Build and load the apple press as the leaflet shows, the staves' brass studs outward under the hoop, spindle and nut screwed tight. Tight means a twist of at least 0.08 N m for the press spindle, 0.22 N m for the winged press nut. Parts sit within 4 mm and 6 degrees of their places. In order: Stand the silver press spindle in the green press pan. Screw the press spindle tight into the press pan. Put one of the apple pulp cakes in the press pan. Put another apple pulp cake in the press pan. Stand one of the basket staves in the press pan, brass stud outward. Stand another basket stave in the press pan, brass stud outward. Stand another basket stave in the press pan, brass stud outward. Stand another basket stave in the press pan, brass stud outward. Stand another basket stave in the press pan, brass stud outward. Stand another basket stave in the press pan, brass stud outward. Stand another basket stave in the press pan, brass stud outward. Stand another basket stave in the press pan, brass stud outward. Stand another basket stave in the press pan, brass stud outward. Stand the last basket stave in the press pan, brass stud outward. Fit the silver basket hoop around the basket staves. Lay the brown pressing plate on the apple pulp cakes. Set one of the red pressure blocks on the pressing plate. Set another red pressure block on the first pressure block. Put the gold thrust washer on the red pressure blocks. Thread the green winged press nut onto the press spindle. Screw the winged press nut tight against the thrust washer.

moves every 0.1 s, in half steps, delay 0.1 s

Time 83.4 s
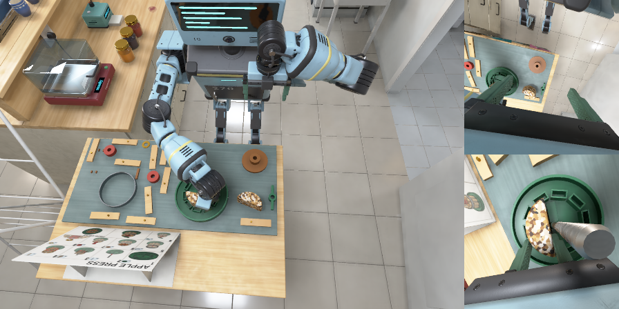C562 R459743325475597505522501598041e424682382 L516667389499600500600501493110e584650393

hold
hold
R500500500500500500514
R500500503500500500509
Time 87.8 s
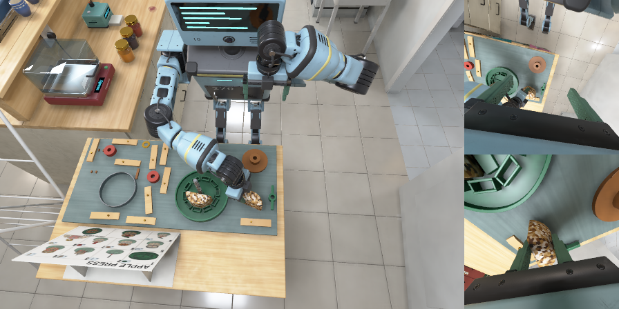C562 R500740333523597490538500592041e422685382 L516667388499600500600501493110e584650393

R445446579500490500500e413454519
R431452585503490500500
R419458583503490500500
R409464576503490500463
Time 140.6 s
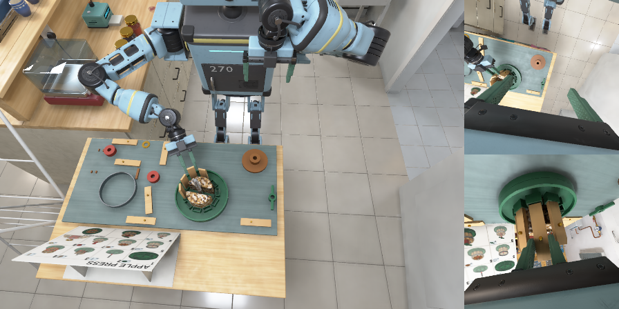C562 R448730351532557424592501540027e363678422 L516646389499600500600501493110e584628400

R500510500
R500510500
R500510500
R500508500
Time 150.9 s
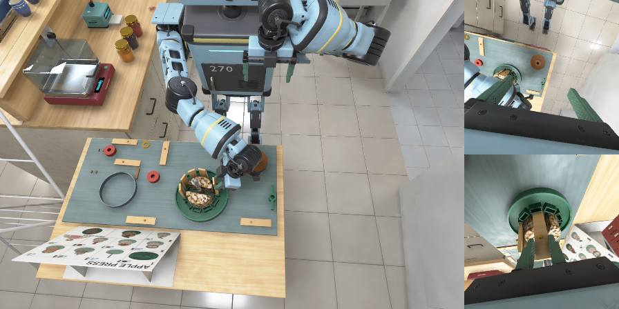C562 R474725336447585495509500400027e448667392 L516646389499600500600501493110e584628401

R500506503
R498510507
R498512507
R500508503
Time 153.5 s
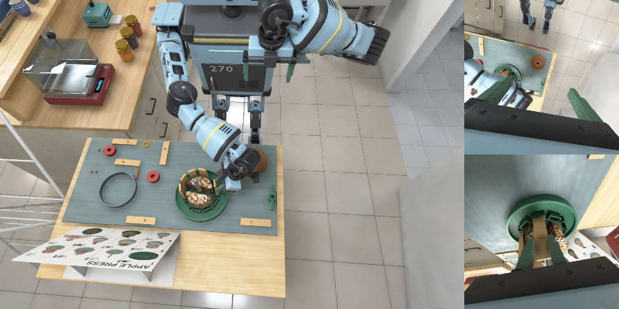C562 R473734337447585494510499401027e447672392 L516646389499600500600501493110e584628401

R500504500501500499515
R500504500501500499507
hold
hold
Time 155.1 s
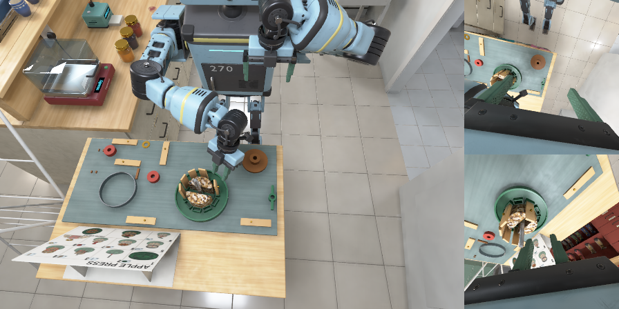C562 R479701335482590461586495449034e422648394 L516646389499600500600501493110e584628401

R503500497494464500500
R503504497497480500500
hold
hold
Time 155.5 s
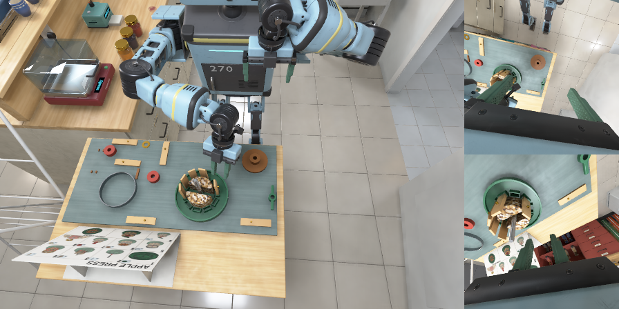C562 R479701335487589457592494461034e418649394 L516646389499600500600501493110e584628401

hold
B500502500
B499509500
B499517500
R506500500 B499524500
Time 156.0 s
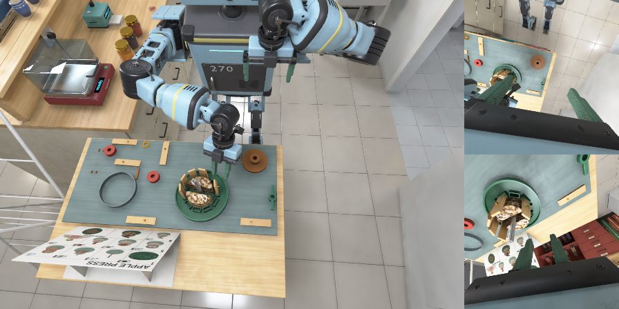C562 R481701335487590457592494460034e421649394 L517646389499600500600501493110e587628401

R507500499499500501500 B498527500
B498527500
R499500501 B498522500
B499513500
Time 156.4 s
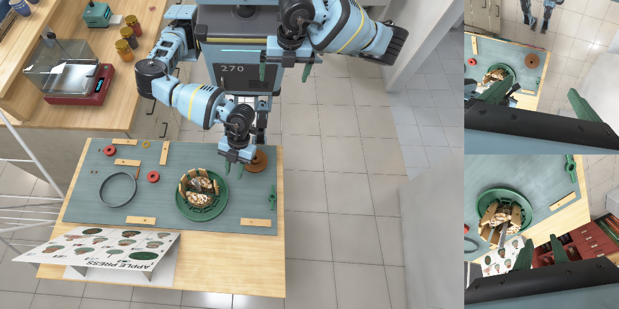C562 R494701335487589457592494460034e433649394 L532646389499600500600501493110e599628401

hold
hold
hold
hold
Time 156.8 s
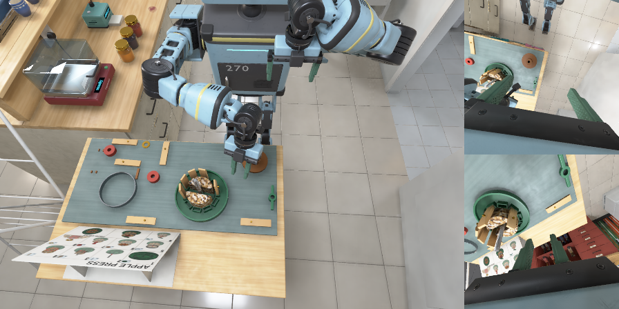C562 R494701335487589457592494460034e433649394 L531646389499600500600501493110e599628401

hold
hold
hold
hold
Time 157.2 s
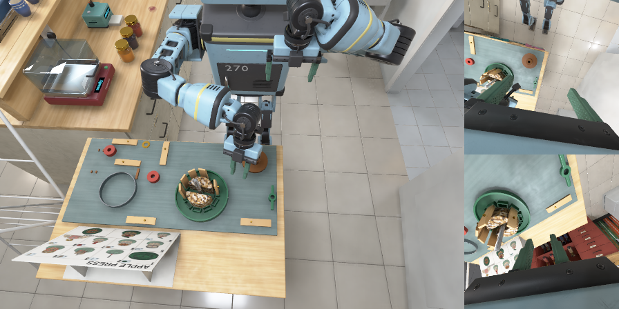C562 R495701335487589457592494460034e433649394 L532646389499600500600501493110e600628401

R484494506506512489512
R467490514514524480500
R435498523517530474500
R406510530519532473500
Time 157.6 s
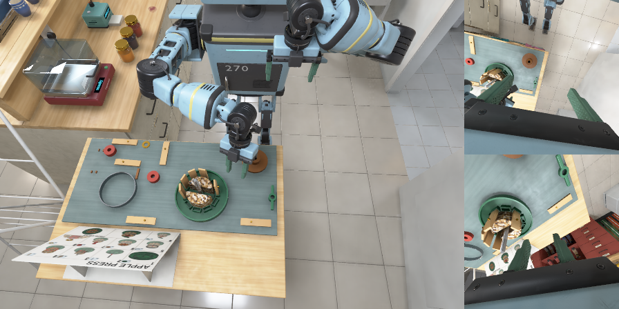C562 R490700337492593464586488450046e424650395 L532646389499600500600501493110e600628401

R389518535517530474500e385520536
R385524536515526478500e384520547
R386528537514522482500e391526555
R386532537512520484500e397534559
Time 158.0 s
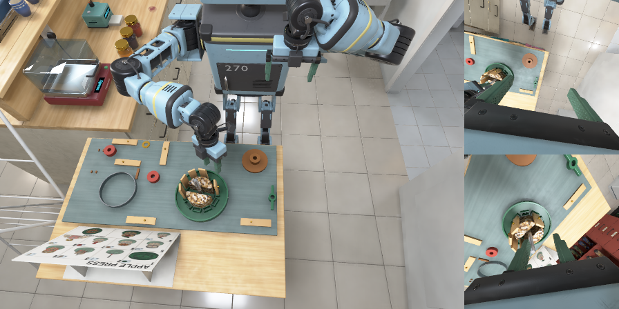C562 R463706345504597477568480429046e400656405 L532646389499600500600501493110e600628401

R386528535511520482500e405530568
R386534535512518484500
R386532532511518485500
R388538533511518485500
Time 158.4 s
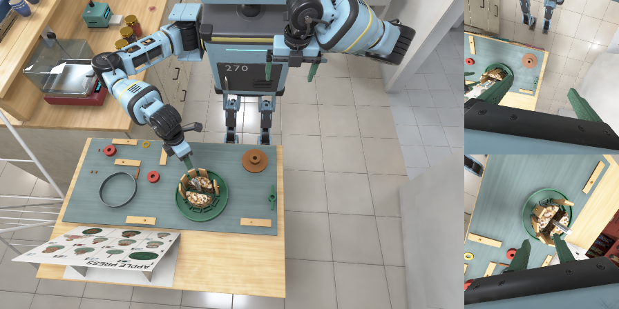C562 R441711352512598482556479420046e380663421 L532646389499600500600501493110e600628401

R388534533511518485500
R388534533511518485500e450518576
R388538533511518485500
R389538532509518486500
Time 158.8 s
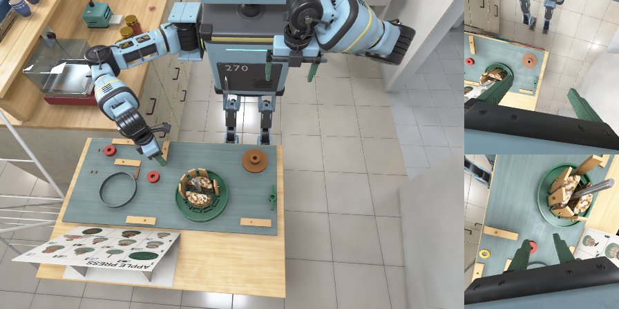C562 R413720360523597488540479411046e369668437 L532646389499600500600501493110e600628401

R389540532511518485500
R390540533511518485500
R392542532511518485500
R391542531512520484500
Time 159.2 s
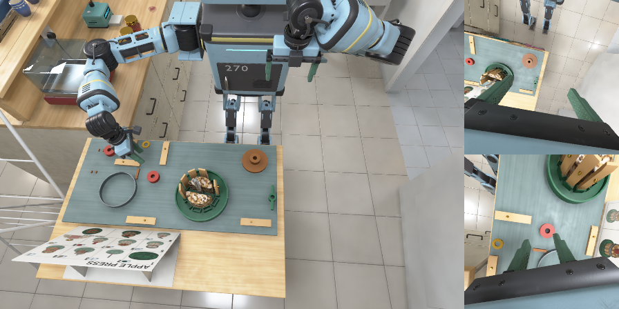C562 R389729368533594492526483405046e364673449 L532646389499600500600501493110e600628401

R391544531514522482500
R393546531514524480500
R405548529515526478500e505514488
R419546524515528478500e510516472
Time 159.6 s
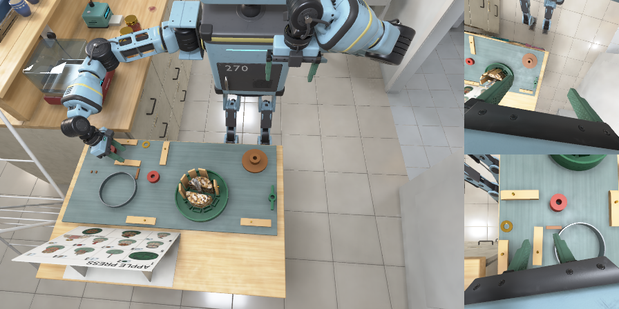C562 R369738374545589494509489401046e364676449 L532646389499600500600501493110e600628401

R445536514514526480500
R470528508512522484500
R488518505508514491500
R496508501504506496500
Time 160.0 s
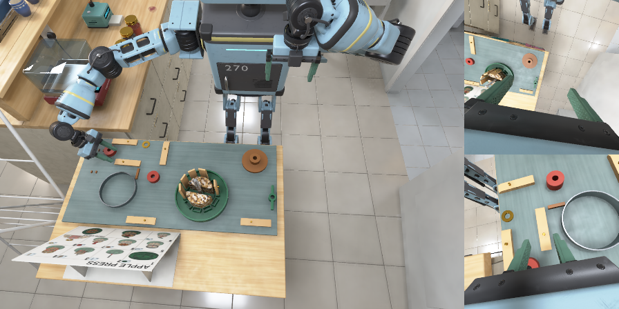C562 R358745377556583494490499400046e367680444 L532646389499600500600501493110e600628401

R500502500501502499500
hold
hold
hold
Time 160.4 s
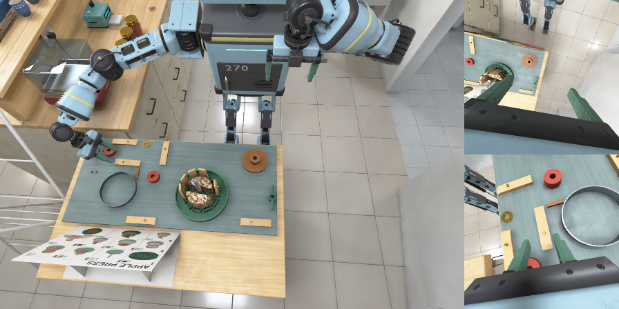C562 R358746377557582493488500401046e367681443 L532646389499600500600501493110e600628401

R507518496
R513534494
R515540492500498500500
R515538492
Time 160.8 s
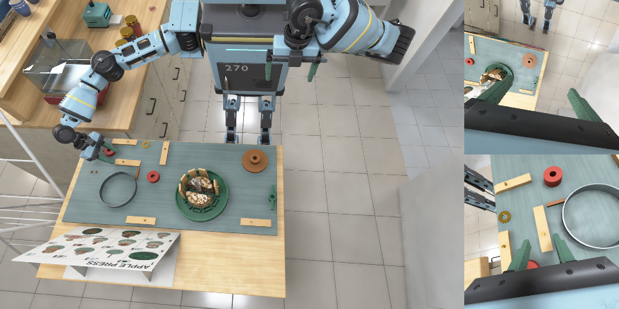C562 R360750376557582494489500401046e368683441 L532646389499600500600501493110e600628401

R514534495
R511530498499500501460
R507518499499500501460
R503506500500500500460
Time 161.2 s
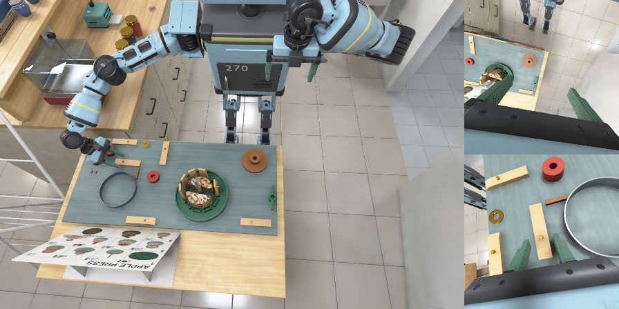C562 R363757375557582494489500401038e369686440 L532646389499600500600501493110e600628401

R501500499500500500470
hold
R500500500
hold
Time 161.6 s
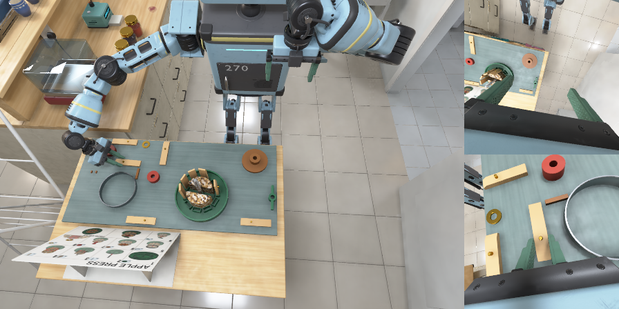C562 R363758375557582494489500401027e369686440 L532646389499600500600501493110e600628401

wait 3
R501476499
R509452498
R532434493499498501500
R556428488498498504500
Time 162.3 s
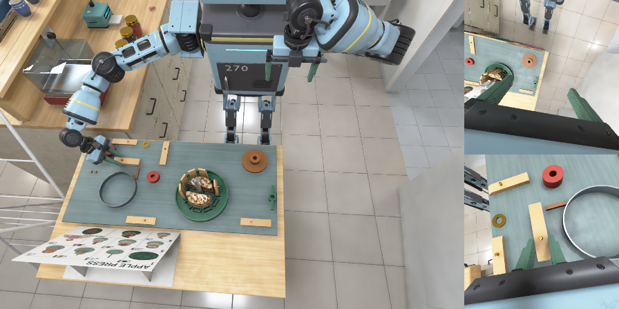C562 R368747374556583494490499400027e367681444 L532646389499600500600501493110e600628401

R576426483497496508500e485460532
R589430480497496511500
R596436481497496511500
R599440482497494511500
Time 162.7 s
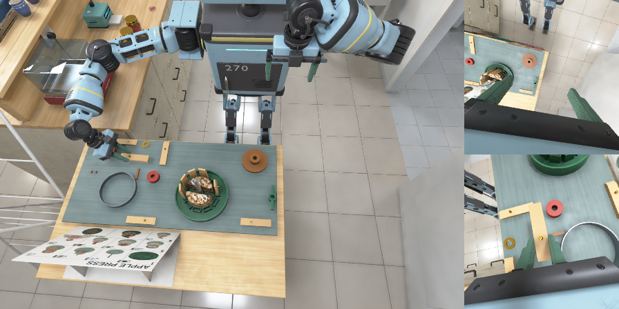C562 R387732370548587493493496400027e364674450 L532646389499600500600501493110e600628401

R602446479495492512500
R603450478495492515500
R605454479495492515500e512478465
R607458479493492517500e518474451
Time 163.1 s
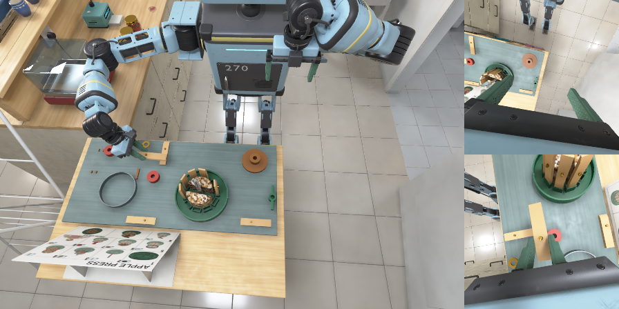C562 R410722365538592492500491400027e366671445 L532646389499600500600501493110e600628401

R607462479493492519500e526474442
R607466479493490519500e535474431
R609470478493490522500e542468427
R609476478491490526500
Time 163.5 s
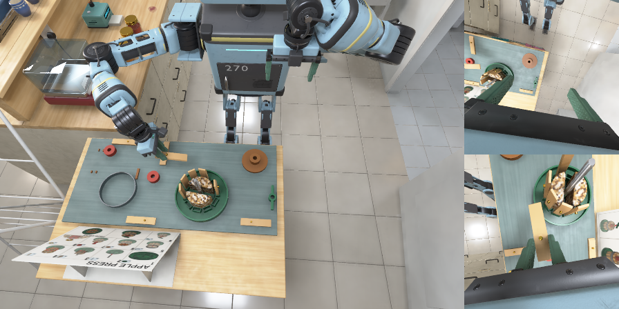C562 R434715360523597489509487401027e373664430 L532646389499600500600501493110e599628401

R608476476490488528500
R609482478490486531500
R608488476487484536500
R606494475486482542500e617456415
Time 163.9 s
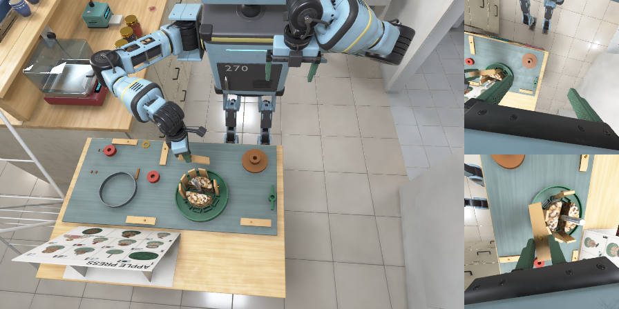C562 R454711356503598483521483404027e391657411 L532646389499600500600501493110e599628401

R599502473484478549500e635456423
R588512472481476554500e643466434
R565524477480474558500
R538538482480472561500
